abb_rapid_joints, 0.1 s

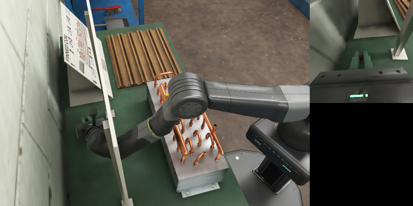R joints 31 87 46 -85 54 -45, 637 -568 28, -9 -88 -46, -97 18 -16, 12. Torso joints 525. Base. Camera 781 104 926, -37 -50 -78, -81 59 1
MoveAbsJ [31.3,87.2,45.8,-84.7,53.5,-44.6], vmax, fine, tool0;
g_MoveTo 12.0;
Set_torso [524.6];
Set_base [0.0,0.0,0.0];

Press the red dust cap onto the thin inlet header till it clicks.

MoveAbsJ [30.5,87.5,45.5,-85.4,55.4,-37.8], vmax, fine, tool0;
g_MoveTo 0.2;
Set_base [0.1,0.1,0.0];
